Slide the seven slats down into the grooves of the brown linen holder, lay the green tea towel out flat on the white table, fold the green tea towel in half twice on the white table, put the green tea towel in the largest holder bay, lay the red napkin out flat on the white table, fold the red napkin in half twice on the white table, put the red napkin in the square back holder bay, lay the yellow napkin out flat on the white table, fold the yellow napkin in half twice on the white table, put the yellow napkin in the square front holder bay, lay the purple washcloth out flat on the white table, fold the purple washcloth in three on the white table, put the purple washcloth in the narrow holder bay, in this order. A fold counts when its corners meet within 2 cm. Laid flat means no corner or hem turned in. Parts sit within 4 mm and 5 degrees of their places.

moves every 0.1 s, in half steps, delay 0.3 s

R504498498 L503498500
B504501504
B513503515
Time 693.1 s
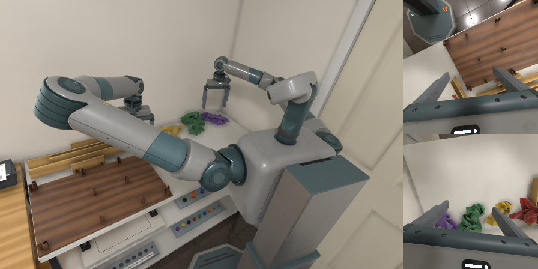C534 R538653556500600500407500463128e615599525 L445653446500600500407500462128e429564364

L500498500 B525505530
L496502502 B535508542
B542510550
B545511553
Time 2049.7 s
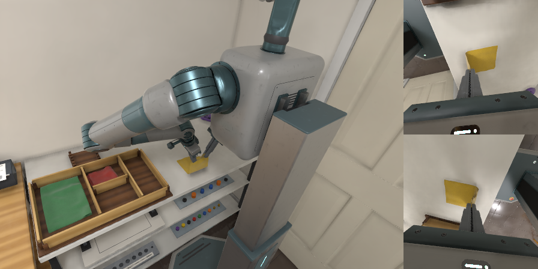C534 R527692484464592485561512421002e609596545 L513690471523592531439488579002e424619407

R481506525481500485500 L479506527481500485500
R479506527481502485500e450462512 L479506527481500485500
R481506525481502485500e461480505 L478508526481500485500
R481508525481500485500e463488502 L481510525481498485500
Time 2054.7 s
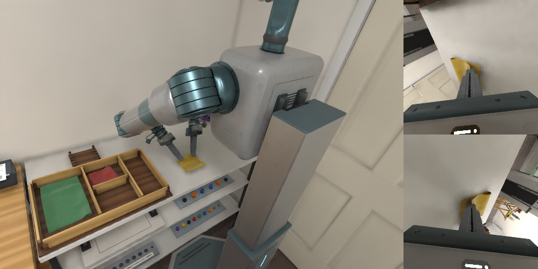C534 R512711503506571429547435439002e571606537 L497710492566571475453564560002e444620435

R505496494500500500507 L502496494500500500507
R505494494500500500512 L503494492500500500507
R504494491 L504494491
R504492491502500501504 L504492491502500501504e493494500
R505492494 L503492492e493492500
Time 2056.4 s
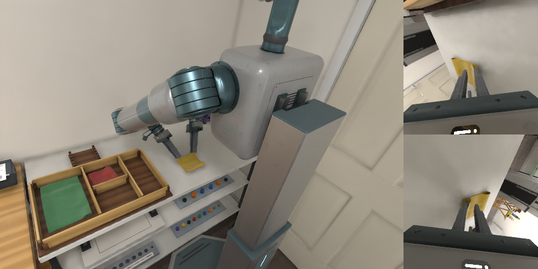C534 R512707508506571430547436439020e572604539 L492707493566571475453564561020e441617435

R505472514514496505496e515460524 L484474498510502513493
R510480510524496508500e525450529 L488480493515504519500e453468479
R511484508532496511496e531444531 L490486490521504526496
R512490507535494514500e534444528 L493490490523504530500
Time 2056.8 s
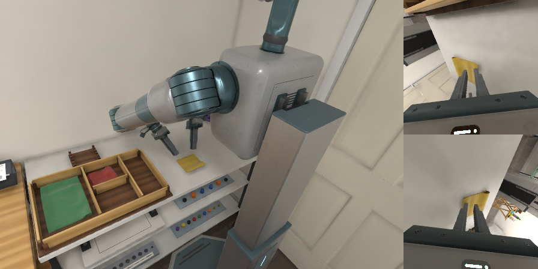C534 R512704512506572431547437438017e572602540 L488704495565572476452563561020e439615435

R514492505536494515500 L496492489524506531500
R514492505536494515500 L496492489524506531500
R511492506535496514500 L496492489524506528500
R508492503527496511500 L497494490519504522500
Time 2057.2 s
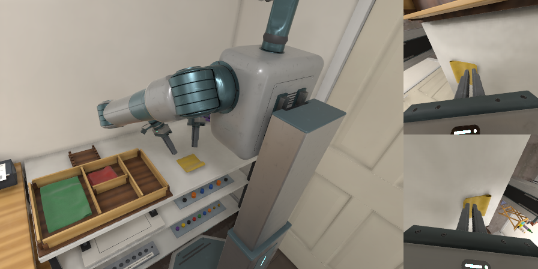C534 R513701514502584445553453430009e578592546 L486701494551584484445547569009e430609431

R504494501520496507503 L498494493513502515503
R503496500512498504503 L499496494508502509503
R502496501506500502495 L500496497504500505495
R503498500
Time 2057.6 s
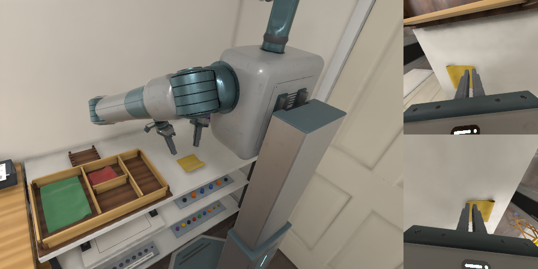C534 R515700515497592462558471424009e582583549 L486700492537593494441529576009e425604427

R502498497500500500500 L501498498500500500500
hold
hold
hold
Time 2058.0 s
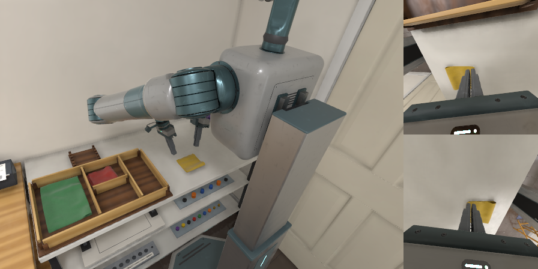C534 R515700516496594466559474423004e582581550 L485700492534594496440525576004e424603427

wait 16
R498500493503500500504 L500496493502500501500
R497504488507500500508 L499494484505500504506
R494508478514498498500 L499490472510500507500
R490510470520498497515e468506493 L499486462513500510505
R488512463525498497500e460510490 L501482453516502512500
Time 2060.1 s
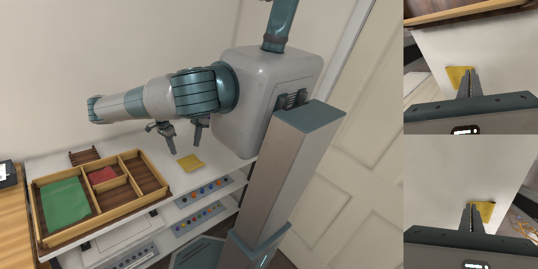C534 R515700515496594466559475423004e582581550 L486700492534594496441525576004e424603427

R488512460528498496521e460520487 L502478451517502513506
R488514460530498497500 L503478450517502513500
R486514462527498498506 L503478450517500513505
R486514462527498498500 L502478448517500513500
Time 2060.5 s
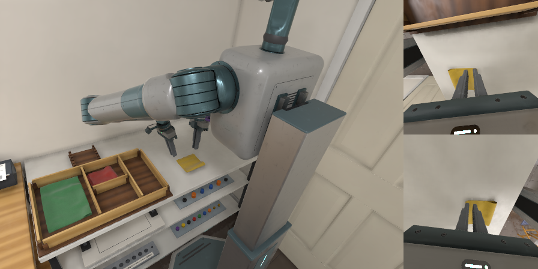C534 R514702511497597475559481422019e577582549 L485698487529596502440517578015e419601421

R487514465524498498500 L503478447517500513505
R489514472518498499500 L506480449517500513500e485502461
R493514480513498500500 L509482452517500513505
R497516488 L520488455516502512500
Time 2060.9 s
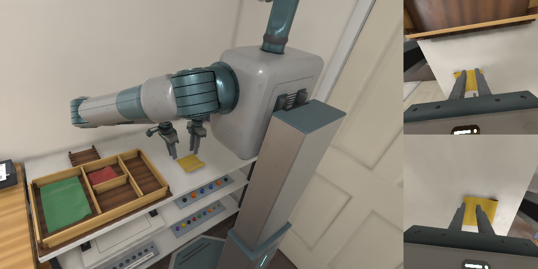C534 R512705505499600491560493420031e569585546 L485695479521597512439504579026e415601414

R500518493503500500505 L528494456516502509504
R501518496 L536498457516502509500
R501516496500500500496 L537502458516500509505
R501516496 L536502460516500509500
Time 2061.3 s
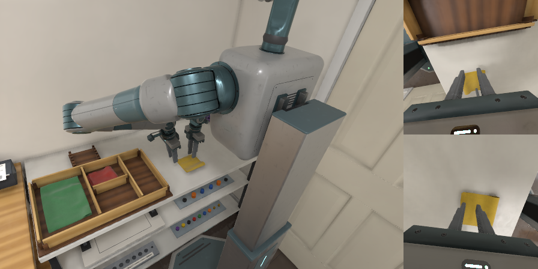C534 R510707501499600499561500421031e563588543 L487692471514597522440491579036e413602407

R501514496 L538502461517500508504
R501514496 L538502461517500508500
R499514494 L537502465515500507500
R500512497 L530500470511500506500
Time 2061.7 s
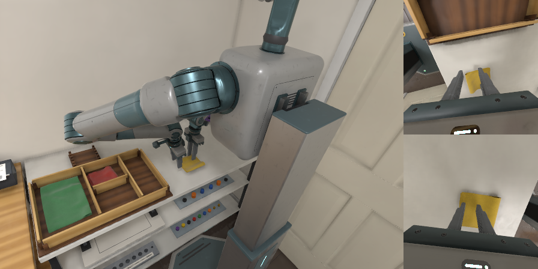C534 R510710501500600500561500421032e562591542 L492692464509595529441482578045e415609402

R500508497e504516495 L523500480509500504500
Re507514498
L508500493502500501504e502500504
hold
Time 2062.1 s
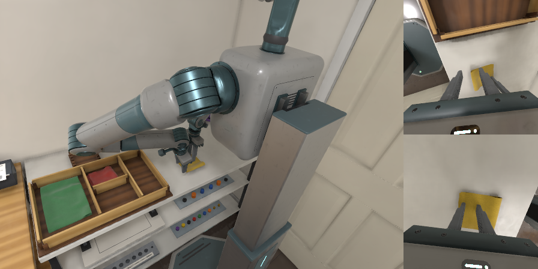C534 R510713500500600500561500421032e562593541 L498693458505592538442471576049e419616397

L501498498500500500497
hold
hold
hold
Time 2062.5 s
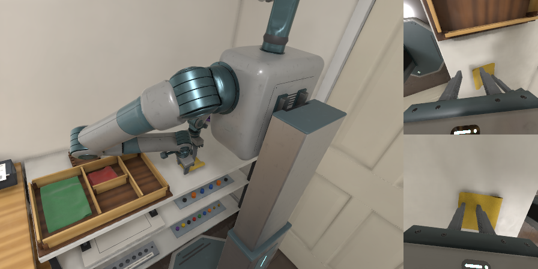C534 R510714500500600500561500421032e563594540 L500693457504592540442469576053e420618397

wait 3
L503500500
hold
L503500500
hold
hold
R504498495 L505500496502500501500
R508500493 L510502493503500502500
R514500485 L518504486506500505500
R517498481 L522508481510502507500
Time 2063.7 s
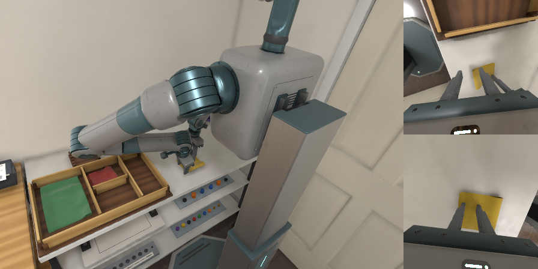C534 R509714500500600500561500421032e563594540 L500693457504592540442469576050e420618397

R521498473 L527510478512502507500
R522498471 L529510475512500507500
R523500470 L531510473514500508500
R523500470 L531510473514500508500
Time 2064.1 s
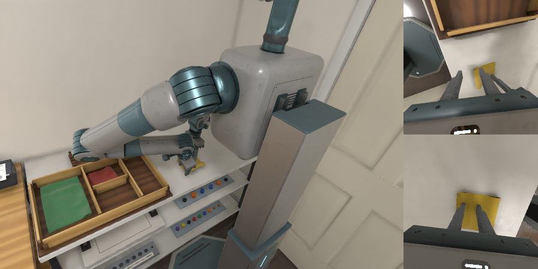C534 R511714498500600500561500421032e564595540 L502694455502590543443466575050e422621396

R523500470 L532510471514502508500
R522498471 L531510473514500508500e532536484
R522498471 L531510473514500508500
R522498471 L531510476514500508500
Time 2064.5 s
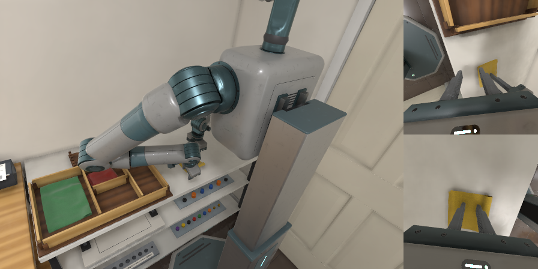C534 R515714494499600500561500421032e565597540 L507696451498587549445458572050e428628392

R523500470 L531510473514500508500
R523500470 L531510473514500508500
R523500470 L532512474514502508500
R523498470e499508494 L531512479513502510500
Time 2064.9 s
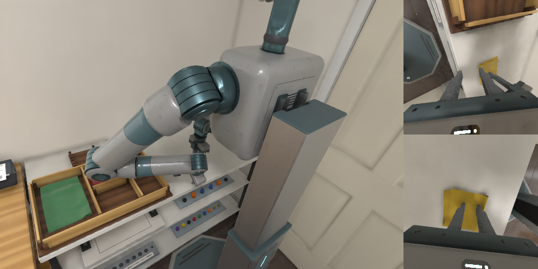C534 R518714489499600500561500421032e566599540 L512698447494583556447450569050e434634389

R522498471 L531516486513500510500
R521498469 L532518494511500508504
R523500470 L531520499511500508500
R523500470 L532520501513500510497
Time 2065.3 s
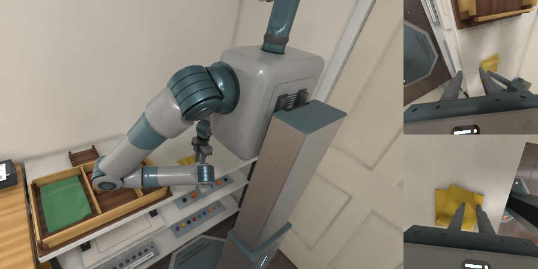C534 R522714484500600500561500421032e567601539 L517700443491578562451442565050e440640385

R522498471 L533520503513500510500e546530490
R519498475 L534522501513500510500e548530474
R517498478 L532522501513500510500e547528475
R513498483 L532520501513500510500
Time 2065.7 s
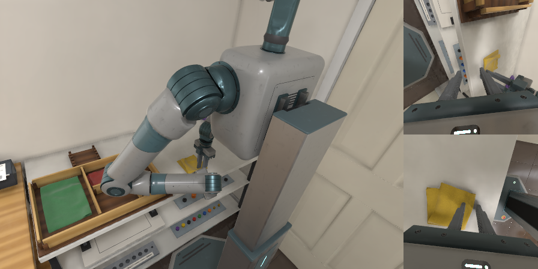C534 R525714479499600500561500421032e568603538 L522703443487572568454435560053e448645384

L532520501512500507500
L530518503512500507500
L524514501508500506500
L517510501506500505500
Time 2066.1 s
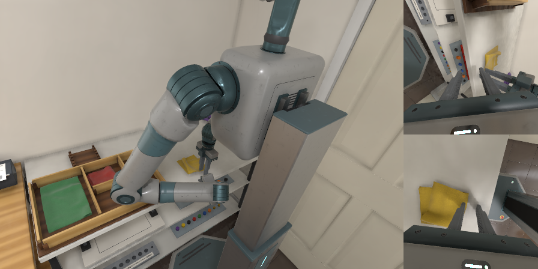C534 R528714475499600500561500421032e569605537 L527707443482566573458428555051e456650381

hold
L504502498
hold
L501500498
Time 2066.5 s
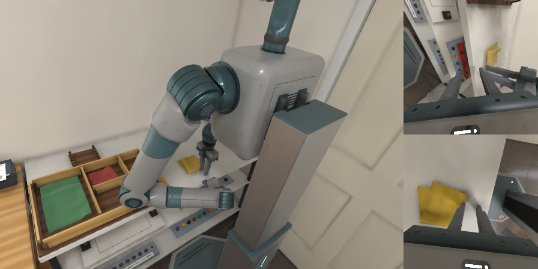C534 R529714475500600500561500421032e569605537 L531710444480561576460424551051e462653380

hold
R501500498
hold
hold
R501500498
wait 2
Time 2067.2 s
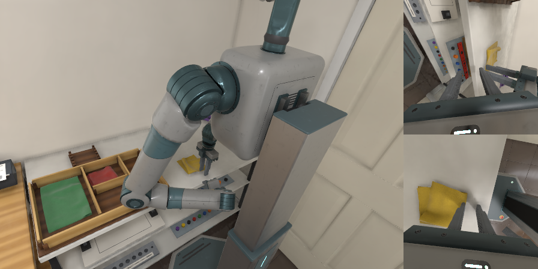C534 R529714475500600500561500421032e569605537 L532710444480561577461423551051e463653380

R501496498
R500492500
R502486501
R502480501
R502478501
R500478503503500500500
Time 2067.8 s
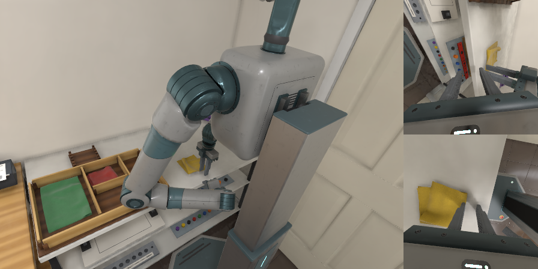C534 R529714475499600500561500421032e569605537 L532710444480561577461423551051e463653380

R497480510503502500500
R494482518501504498500
R487488530500508500500
R482492539500510500500e505476514
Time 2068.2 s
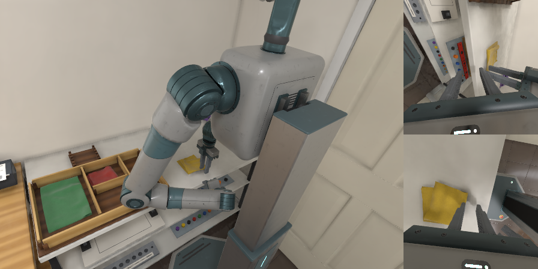C534 R529710476499600500561501421032e569603538 L532710444480561577461423551051e463653380

R479496547500512500500e505476514
R477496550500514500500e505476514
R474496551500514500500
R475496549500514500500
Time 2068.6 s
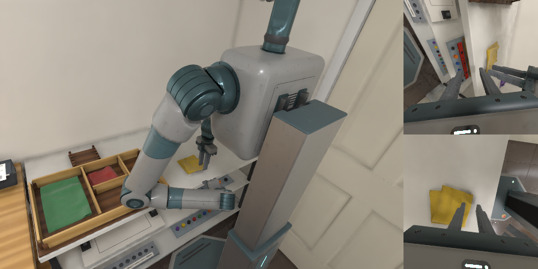C534 R526708481500600501557501418032e570600540 L532710444480561577461423551051e463653380

R480498540500512500500
R485502529
R492508517502506501500
R497512508
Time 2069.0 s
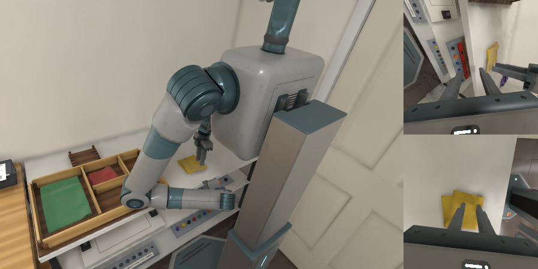C534 R522708489500600500551500414032e570597542 L532710444480561577461423551051e463654380

R500514503
R499514502
R499514502
R500514500
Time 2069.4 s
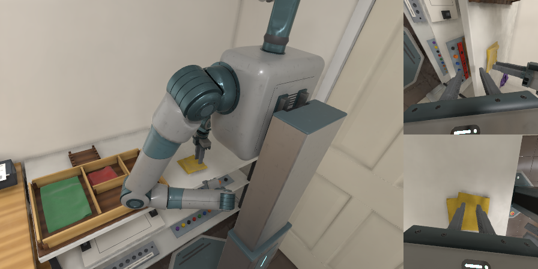C534 R520709493500600501547501412032e571597542 L532710444480561577461423551051e463654380

R500512500
R500512500
R499510502
R498508503500498500500
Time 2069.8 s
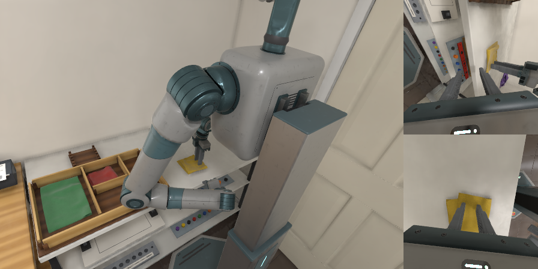C534 R520712493500600501547501412032e571598542 L532710444480561577461423551051e463654380

R494504505500496500500
R490500507500494500500
R488498509500492500500
R488500509500492500500
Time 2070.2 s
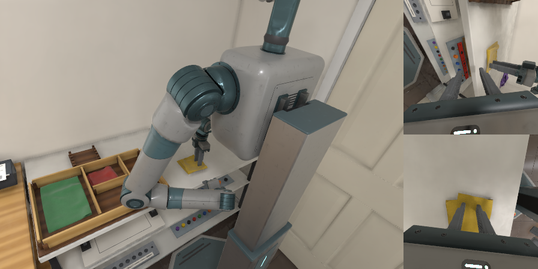C534 R520714494500600501548501412032e571599541 L532710444480561577461423551051e463654380

R490500507500492500500
R490500507500492500500
R490498507500492500500
R490498507500492500500
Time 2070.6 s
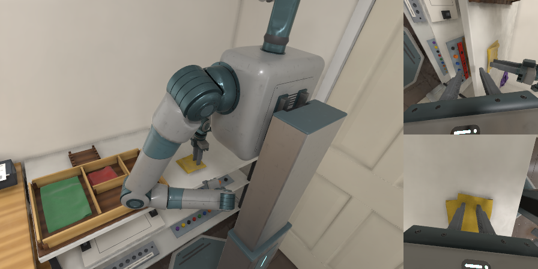C534 R518714495500600501551501414032e570598541 L532710444480561577461423551051e463654380

R491500506
R494500505500496500500
hold
hold
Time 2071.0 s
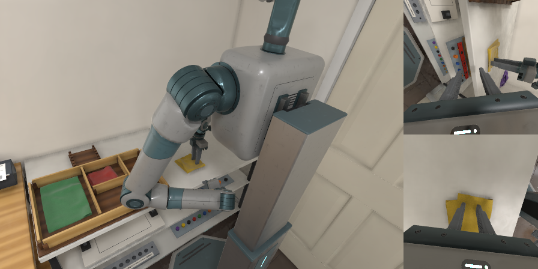C534 R516714497500600500556500417032e568597541 L532710444480561577461423551051e463654380

hold
R500496500
R498494499
R498490499e496490502
R500486497e496488505
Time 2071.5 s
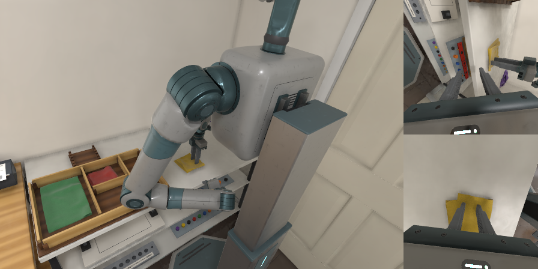C534 R515714497500600500557500417032e567597541 L532710444480561577461423551051e463654380

R500484497500498503500e498486506
R500484497500498503497e501488506
R494484498
R487486497500502500492
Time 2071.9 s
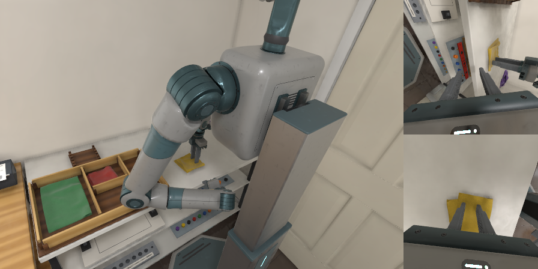C534 R515713497500600500557500418032e567596541 L532710444480561577461423551051e463653380

R475490496500504500500
R468494496500506500493
R464496495500508500500
R464498495
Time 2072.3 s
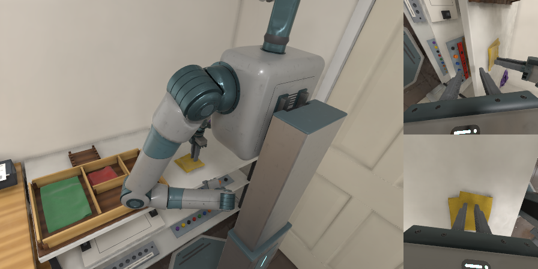C534 R514711497499600500557501418021e567594542 L532710444480561577461423551051e463653380

R470502497500506500500
R480504497
R490508497
R492508497500500500503
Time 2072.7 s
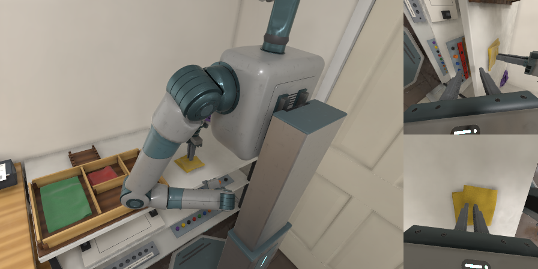C534 R508710497499600500554501416014e563594540 L532710444480561577461423551051e463653380

R495508496
R495508496500500500496
R496508495
R495506494
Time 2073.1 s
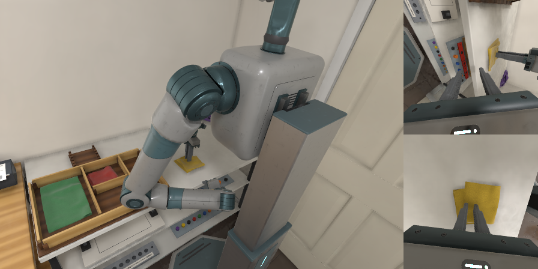C534 R505712496499600500552500415017e560596539 L532710444480561577461423551051e463653380

R494504495
R492502494502498501500
R490502493
R489500492
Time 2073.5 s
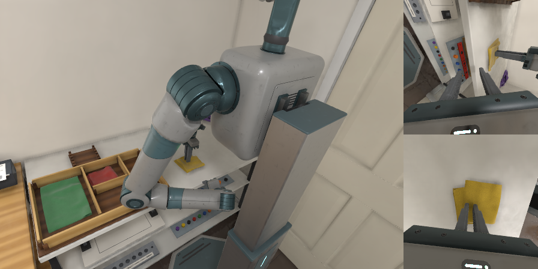C534 R504713496500600500552500415013e559597538 L532710444480561577461423551051e463653380

R486498492
R486498492500498500500
R487498490
R489498492
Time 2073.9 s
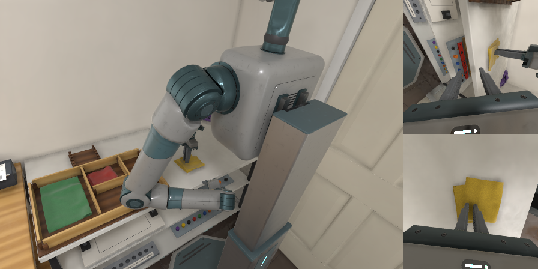C534 R502714495499600501553501415013e558598537 L532710444480561577461423551051e463653380

R490498493
R490498493
R489498492500498500500
R489498492
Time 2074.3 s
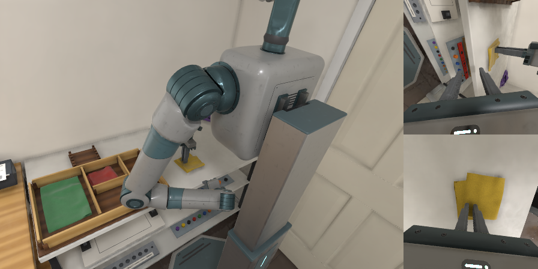C534 R500713493499600500554501416013e556598536 L532710444480561577461423551051e463653380

R489498492
R489498492
R489498492500498500500
R489498492
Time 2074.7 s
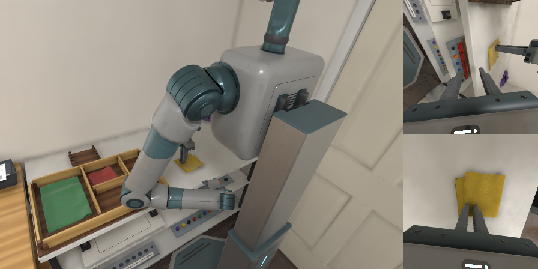C534 R498713492499600500555501416013e554598535 L532710444480561577461423551051e463653380

R490498493
hold
R498498496
R500498497
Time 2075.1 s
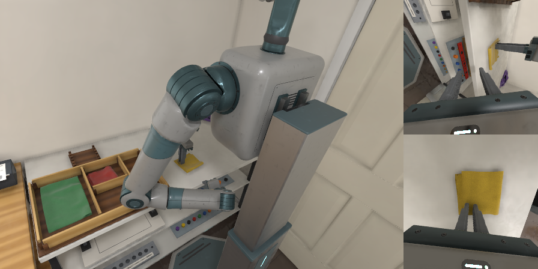C534 R496713491499600500555501417013e552598534 L532710444480561577461423551051e463653380

hold
hold
hold
hold
hold
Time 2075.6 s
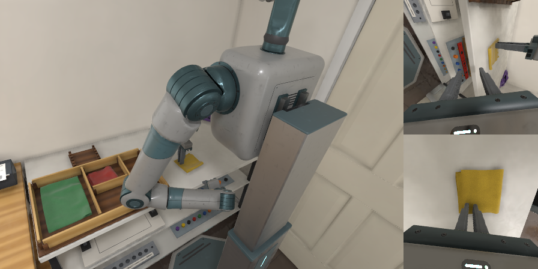C534 R495713491499600500555501417013e551599533 L532710444480561577461423551051e463653380

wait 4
R502498501
hold
R499498502
hold
R496500499500498500500
R494500498500496500500
R491500498500494500500e488494496
R491498498e488492496
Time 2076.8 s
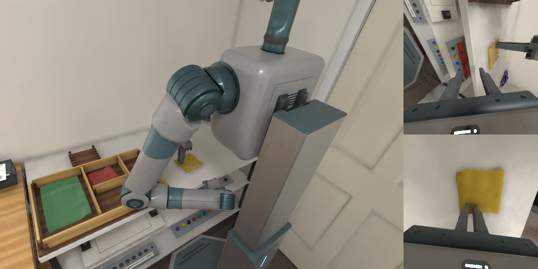C534 R495713491499600500555501417013e551599533 L532710444480561577461423551051e463653380

R492498501500494500500
R490498500
R490498500500494500500
R490498500
